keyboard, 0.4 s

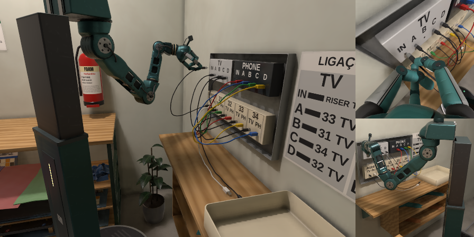R 120 66 1147, 77 55 -32, -62 55 -56, 14, tips 0 29 105, 6 4 150, -8 5 150. Base. Camera 493, 0 30 95, 100 -1 0

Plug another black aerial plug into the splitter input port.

> d7 f27 s1 i2 e4 j7 x14
